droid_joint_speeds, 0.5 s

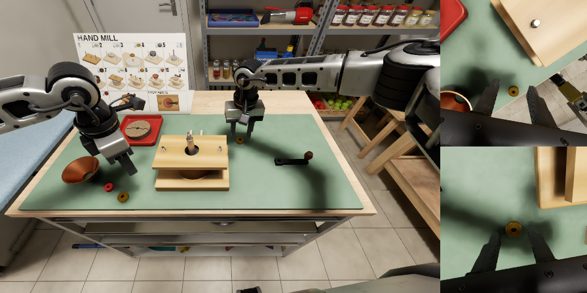R joints 89 26 -106 76 -87 74 -128, 520 -139 57, 0 1 -100, 5 100 1, 44. L joints 82 49 -85 114 -96 91 6, 397 185 120, 0 0 -100, -85 -52 0, 44. Torso joints 473. Base. Head -8 49. Camera 117 -11 473, 65 -9 -76, -14 -99 0

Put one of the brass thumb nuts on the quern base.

[0.00, 0.00, 0.00, 0.00, 0.00, 0.00, 0.00, 0.60, -0.14, 0.20, -0.04, 0.16, -0.13, -0.11, 1.94, 0.60, -0.001, 0.000, 0.000, 0.000, 0.00, 0.00]
